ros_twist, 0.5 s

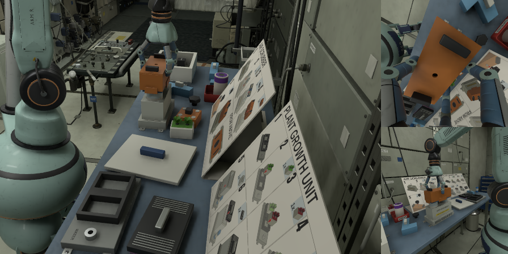R 317 -44 178, 0 0 -100, 80 -60 0, 73, tips 0 -60 146, 29 22 146, -29 22 146. Base. Camera -132 -975 573, 45 74 -51, 87 -50 3

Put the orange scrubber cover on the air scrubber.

twist: {linear: {x: 0.000, y: 0.000, z: -0.023}, angular: {x: 0.00, y: 0.00, z: 0.00}}
gripper: {position: 0.058}
thumb: {thumb_x: 0.000, thumb_y: 0.000, thumb_z: 0.000}
index: {index_x: -0.008, index_y: 0.007, index_z: 0.000}
middle: {middle_x: 0.007, middle_y: 0.009, middle_z: 0.000}
cmd_vel: {linear: {x: 0.000, y: 0.000}, angular: {z: 0.000}}
